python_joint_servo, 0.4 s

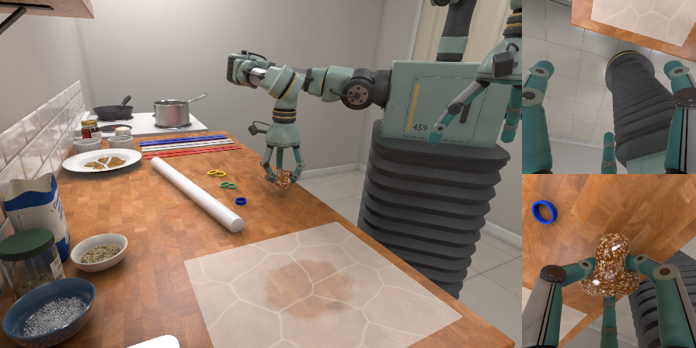R joints -14 97 14 141 -118 102 58, 277 -380 60, 0 -1 -100, -79 61 -1, 39, tips 0 -24 148, 25 14 148, -27 16 148. L joints 111 14 -82 92 -114 128 -53, 445 11 244, 0 0 -100, 0 -100 0, 142, tips 0 82 147, 71 -41 147, -71 -41 147. Torso joints 355. Camera 986 -176 361, -87 -32 -37, -35 94 2
right.servo_j([-0.242, 1.693, 0.244, 2.467, -2.065, 1.788, 1.019])
right.gripper.move(0.039)
right.move_thumb(0.000, -0.024, 0.148)
right.move_index(0.025, 0.014, 0.148)
right.move_middle(-0.027, 0.016, 0.148)
left.servo_j([1.940, 0.245, -1.424, 1.611, -1.991, 2.228, -0.931])
left.gripper.move(0.142)
left.move_thumb(0.000, 0.082, 0.147)
left.move_index(0.071, -0.041, 0.147)
left.move_middle(-0.071, -0.041, 0.147)
torso.move(0.355)

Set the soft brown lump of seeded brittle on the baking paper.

right.servo_j([-0.258, 1.723, 0.268, 2.454, -2.027, 1.764, 1.025])
right.gripper.move(0.024)
right.move_thumb(0.000, -0.021, 0.147)
right.move_index(0.021, 0.012, 0.146)
right.move_middle(-0.023, 0.013, 0.146)
left.servo_j([1.940, 0.245, -1.423, 1.611, -1.991, 2.228, -0.930])
